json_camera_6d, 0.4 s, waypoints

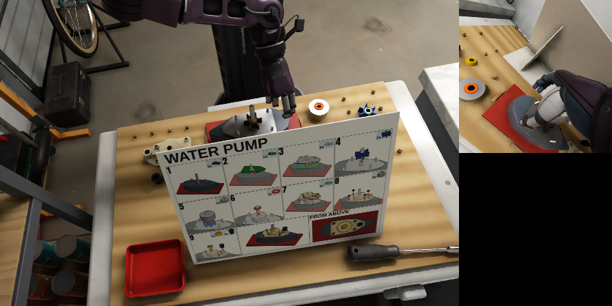R 126 -123 738, 12 45 88, 25 85 -47, 60, tips 13 3 104, 20 76 106, 5 76 105, -9 34 55, -18 33 50. Base. Camera 737, -11 -46 -88
{"arm": {"position": [0.126, -0.123, 0.738], "rotation": [0.961, -0.275, 0.014, 0.249, 0.847, -0.469], "gripper": 0.060, "thumb": [0.013, 0.003, 0.104], "index": [0.020, 0.076, 0.106], "middle": [0.005, 0.076, 0.105], "ring": [-0.009, 0.034, 0.055], "little": [-0.018, 0.033, 0.050]}, "base": [0.000, 0.000, 0.000]}

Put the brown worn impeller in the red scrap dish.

{"arm": {"position": [0.049, -0.114, 0.696], "rotation": [0.983, -0.178, -0.036, 0.141, 0.874, -0.466], "gripper": 0.061, "thumb": [0.013, 0.003, 0.104], "index": [0.020, 0.076, 0.106], "middle": [0.005, 0.076, 0.105], "ring": [-0.009, 0.034, 0.055], "little": [-0.017, 0.033, 0.050]}, "base": [0.000, 0.000, 0.000]}
